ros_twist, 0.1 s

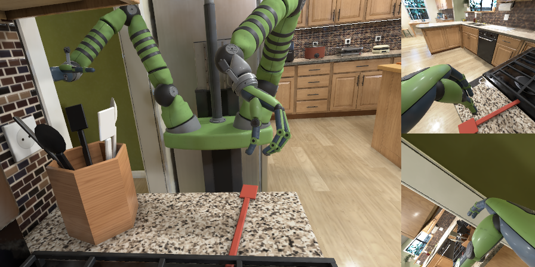R 471 -425 321, 51 86 -5, 86 -51 -2, 118, tips 15 -28 141, 23 110 144, 6 110 144. L 706 143 134, 45 -18 -88, -32 -95 3, 23, tips 15 -23 148, 22 -60 143, 6 -62 143. Camera 1238 95 370, -93 -14 -34, -12 99 -9

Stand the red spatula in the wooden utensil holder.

right_twist: {linear: {x: 0.000, y: 0.000, z: 0.000}, angular: {x: 0.00, y: 0.00, z: 0.00}}
right_gripper: {position: 0.118}
right_thumb: {thumb_x: 0.000, thumb_y: 0.000, thumb_z: 0.000}
right_index: {index_x: 0.000, index_y: 0.000, index_z: 0.000}
right_middle: {middle_x: 0.000, middle_y: 0.000, middle_z: 0.000}
left_twist: {linear: {x: 0.035, y: -0.050, z: -0.102}, angular: {x: 0.19, y: 0.71, z: 0.14}}
left_gripper: {position: 0.031}
left_thumb: {thumb_x: 0.000, thumb_y: 0.000, thumb_z: 0.000}
left_index: {index_x: 0.000, index_y: 0.000, index_z: 0.000}
left_middle: {middle_x: 0.000, middle_y: 0.000, middle_z: 0.000}
